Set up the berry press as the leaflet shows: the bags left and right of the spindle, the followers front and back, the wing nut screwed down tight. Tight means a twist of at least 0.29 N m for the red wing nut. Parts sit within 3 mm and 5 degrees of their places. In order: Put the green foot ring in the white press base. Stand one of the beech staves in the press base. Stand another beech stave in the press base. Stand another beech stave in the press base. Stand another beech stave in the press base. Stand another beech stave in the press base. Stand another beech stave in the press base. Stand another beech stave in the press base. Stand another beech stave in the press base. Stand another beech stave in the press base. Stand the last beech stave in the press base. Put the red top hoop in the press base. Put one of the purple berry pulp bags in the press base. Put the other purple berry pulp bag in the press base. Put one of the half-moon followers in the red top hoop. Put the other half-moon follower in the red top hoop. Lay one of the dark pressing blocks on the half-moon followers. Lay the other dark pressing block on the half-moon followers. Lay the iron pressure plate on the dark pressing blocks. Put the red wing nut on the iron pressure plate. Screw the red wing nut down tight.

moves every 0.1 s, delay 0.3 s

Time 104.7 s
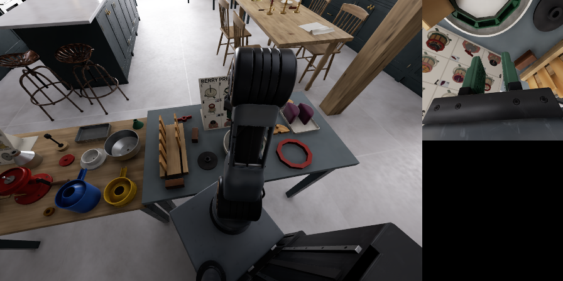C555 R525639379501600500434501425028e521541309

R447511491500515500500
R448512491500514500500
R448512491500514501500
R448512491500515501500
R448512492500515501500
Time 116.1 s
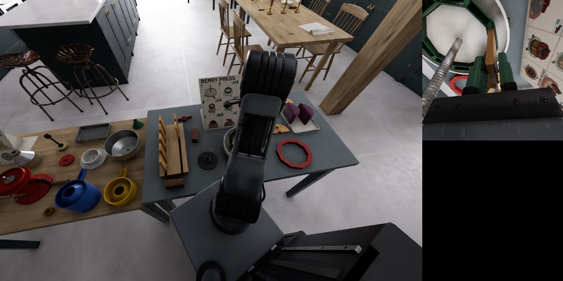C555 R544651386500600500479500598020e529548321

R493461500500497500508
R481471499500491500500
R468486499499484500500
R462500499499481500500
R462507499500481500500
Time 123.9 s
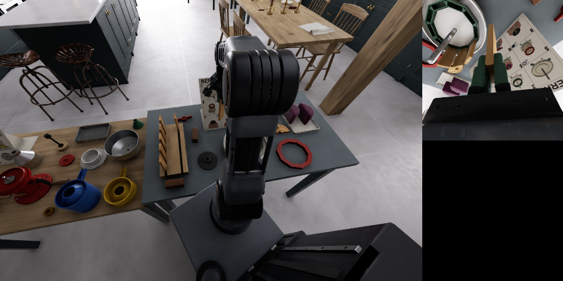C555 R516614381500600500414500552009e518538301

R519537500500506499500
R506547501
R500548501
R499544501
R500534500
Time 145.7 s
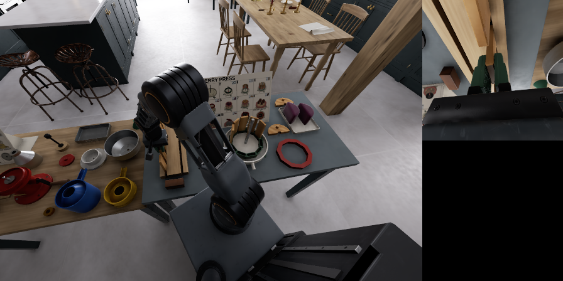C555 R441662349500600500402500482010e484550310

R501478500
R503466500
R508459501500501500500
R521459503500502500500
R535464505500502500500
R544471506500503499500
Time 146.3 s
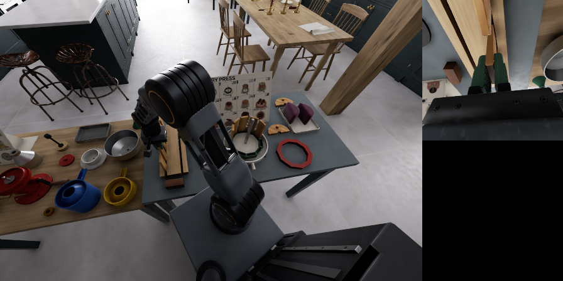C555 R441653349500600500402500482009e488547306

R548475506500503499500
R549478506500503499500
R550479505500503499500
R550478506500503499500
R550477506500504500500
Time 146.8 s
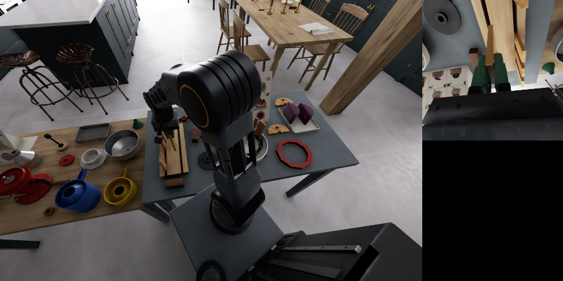C555 R460634351499600500401500486009e505538296

R550478506500504500500
R550478506500503499500
R550477507500503499500
R551477508500503499500
R550478507499503499500
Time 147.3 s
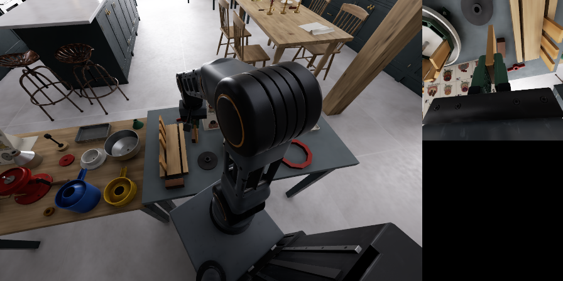C555 R487622354499600501400499493009e517535283

R550478507499503499500
R549478507500503499500
R549478507500503499500
R551478507500504499500
R552480508500504499500
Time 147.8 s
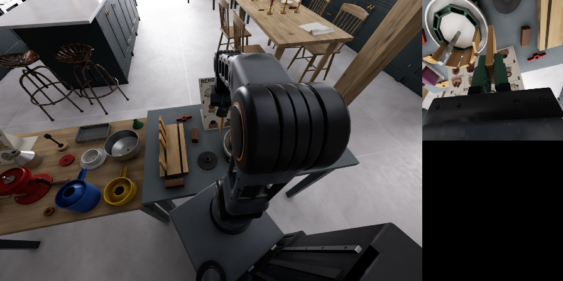C555 R515609357499600500400499499009e519535276

R553486508500503499500
R554494507500503499500
R553506508500503499500
R550519507500503499500
R540533506500503499500
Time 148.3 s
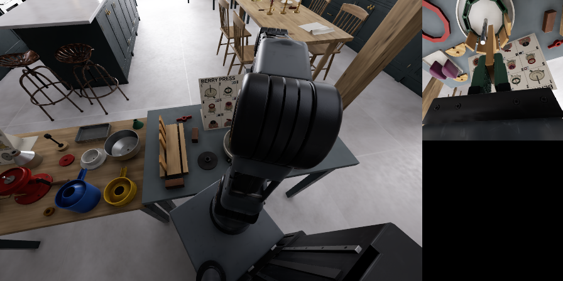C555 R543598361499600500400499505009e520535280

R527544504500502499500
R515552503
R506554503
R502554501
R500550501
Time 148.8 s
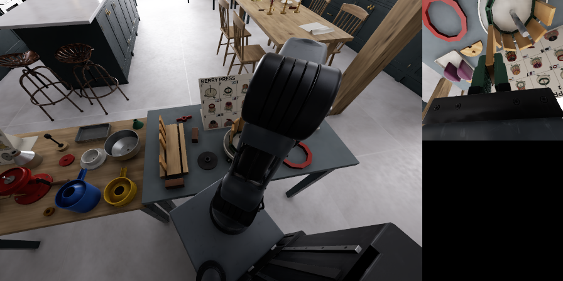C555 R566611364500600500401500510009e527536293

R499539500
R499529500
R500519500
R500511500
R500504500
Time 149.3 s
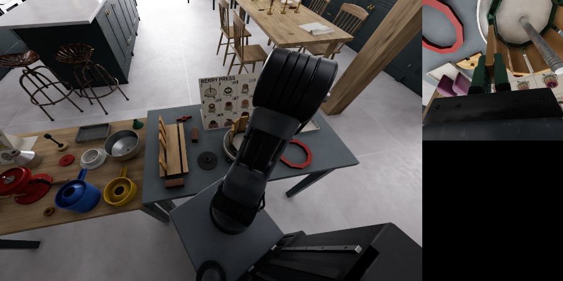C555 R567637364500600500401500511009e533540303

hold
R500500500
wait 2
R500502500
R501505500500501500500
R501506500
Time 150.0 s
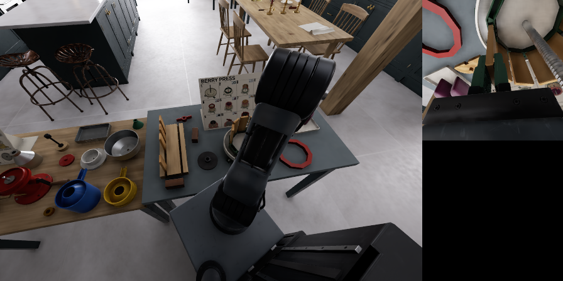C555 R567643364500600500401500510009e534541306

R500505500
R500505500
R500505500
R500505501
R500506501
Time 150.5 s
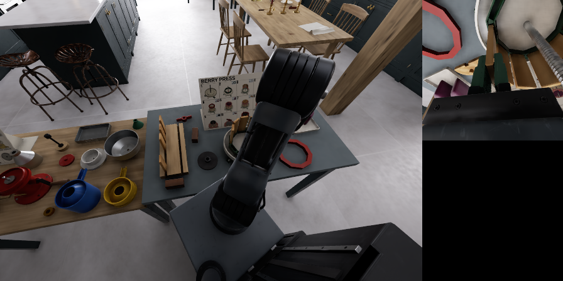C555 R567646364500600500401500511009e535542307

R500506501
R500505500
R500505500
R500505500
R500505501
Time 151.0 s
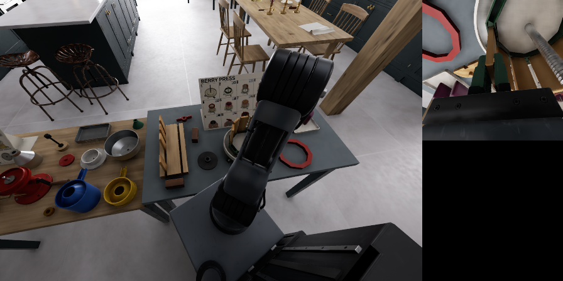C555 R567649364500600500401500511009e536543309

R500504501
R500503500
hold
R500500501
hold
hold
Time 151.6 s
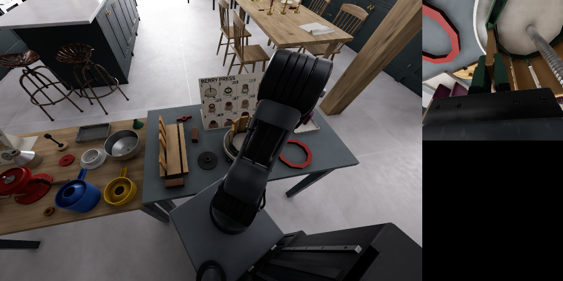C555 R567651364500600500401500511009e537544310

hold
hold
hold
R500500500500500500514
R500500500500500500511
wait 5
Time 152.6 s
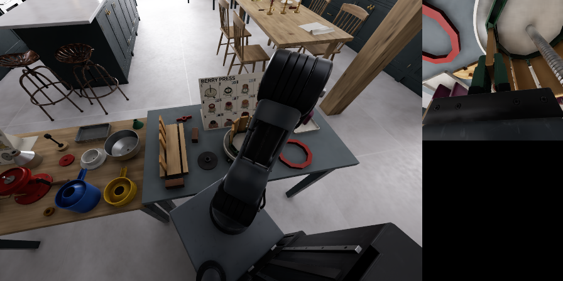C555 R567651364500600500401500511009e537544310

hold
hold
hold
R500490500
R500479500
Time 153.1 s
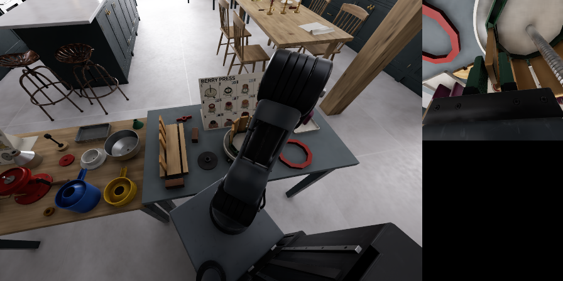C555 R567651364500600500401500511020e537544310

R498467500
R495460499500499500508
R486456496
R475458493500498500500
R463470490500497500500
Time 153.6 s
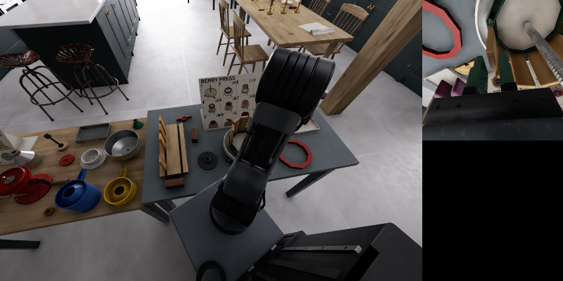C555 R567642364500600500401500511020e534541305

R454484488500497501500
R449497488500497501500
R447505487500497500500
R448511487499497500500
R449513487499496501500
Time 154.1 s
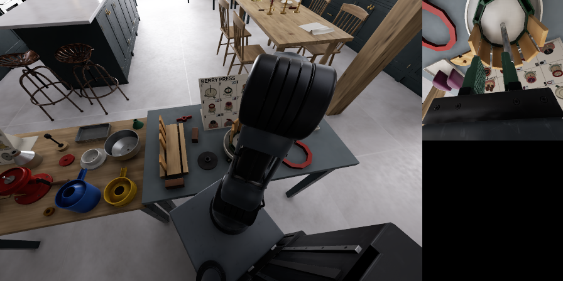C555 R551624360500600500400500507028e523536290

R449515487500496501500
R448515487500497501500
R448516487500497501500
R449516487500496501500
R449516487500496501500
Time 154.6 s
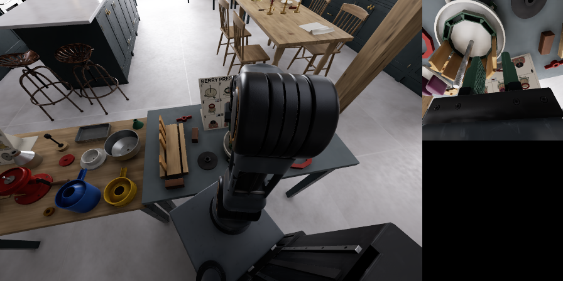C555 R523629353501600500400501501028e519535281

R449516487500497501500
R449516487500497501500
R450516486500496501500
R449516486499496501500
R449515486499497501500
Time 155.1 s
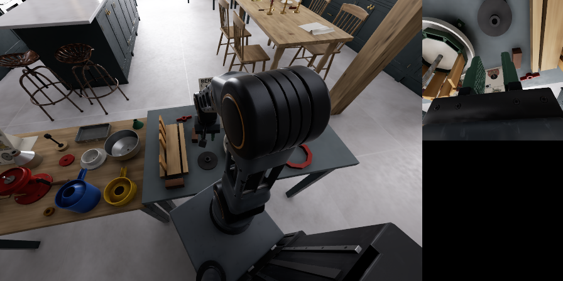C555 R495637346501600501400501495028e517535283

R449516487500497501500
R449516487500496501500
R451516487500496501500
R456514488500497501500
R465511491500498501500
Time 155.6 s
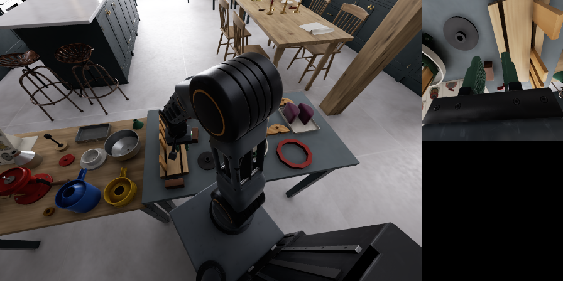C555 R467645339501600500401501488028e507537292

R474509494
R483507496500499500500
R490504497
hold
hold
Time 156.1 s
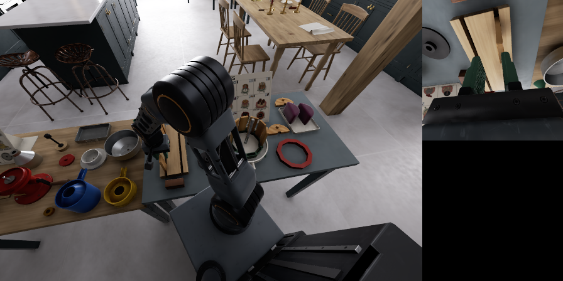C555 R446652334500600501401500483028e494542298

hold
R500501500
R500503500
R500505500499499501500
R500506500
R501506500500500500500
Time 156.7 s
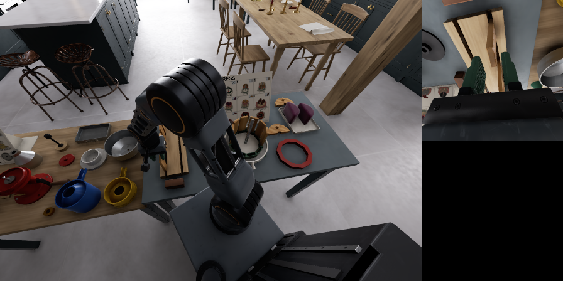C555 R443653333500600501402501483028e492543298

R501505500
R500505500
R500505500
R500505500
R500505500
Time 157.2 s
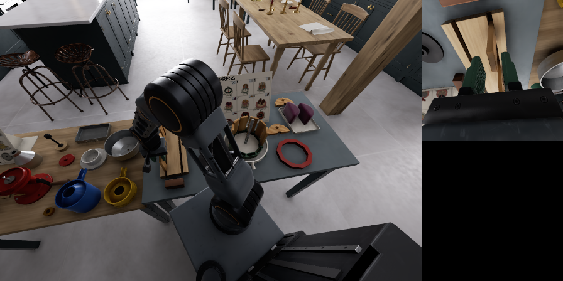C555 R444656333500600500402500482028e490543300

R500505500
R500505500
R500505500
R500505500
R500505501
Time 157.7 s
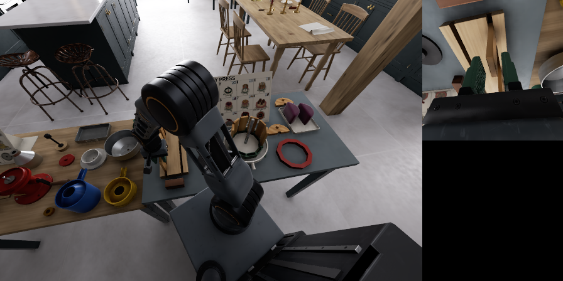C555 R444659333500600500402500482028e488545301

R500505501
R500503500
hold
R500501500
R500500500500500500472
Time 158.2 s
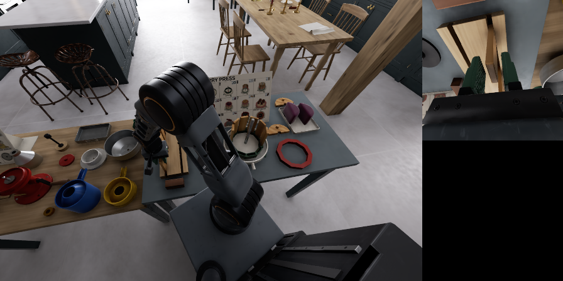C555 R444662333500600500402500482028e487546302

R500500500
hold
hold
hold
hold
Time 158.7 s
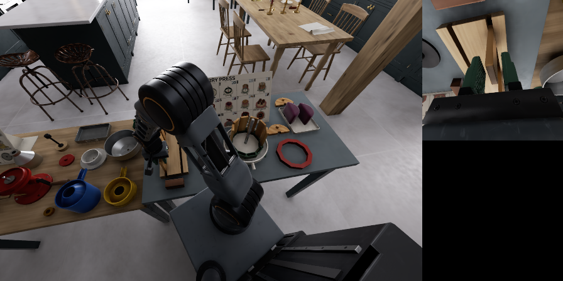C555 R444662333500600500402500482026e487546302

hold
hold
R500490500
R501479500
R503468501500501500500
R507461502500502500500
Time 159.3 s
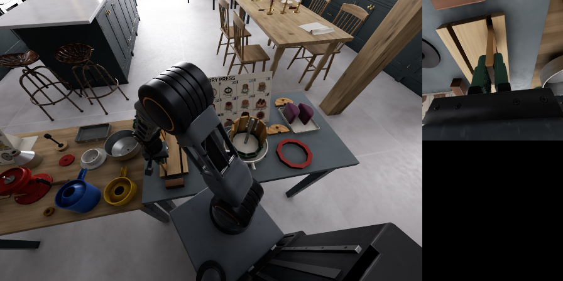C555 R444662333500600500402500482009e487546302

R521461506500505500500
R536468509500508500500
R544476511500510500500
R548482512500511499500
R550484513500512499500
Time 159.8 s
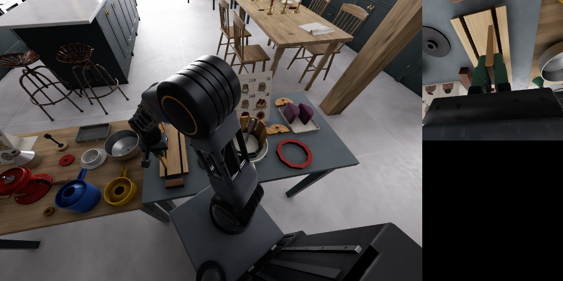C555 R448645334500600500401500486009e499539295

R550485513500512499500
R550485512500511499500
R550485512500511499500
R551484512500511499500
R551484511500511499500
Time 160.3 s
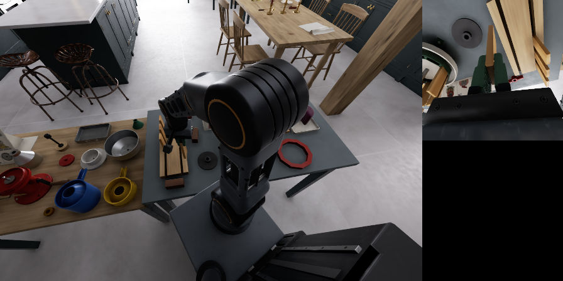C555 R474634341499600500400499507009e515535284

R550484509500511499500
R551484509500511499500
R551484509500510499500
R552484508500510499500
R551484507500511499500
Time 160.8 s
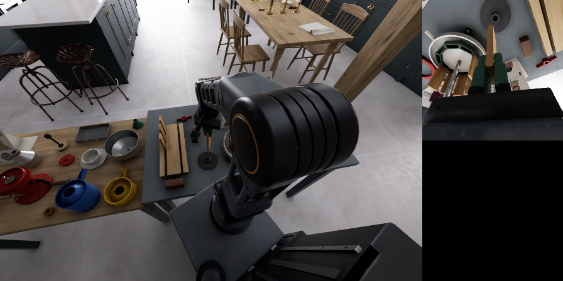C555 R502625346499600500404499527009e520535274

R551484507500511499500
R552484506500511499500
R552484506500512499500
R552485506500512499500
R551489506499511499500
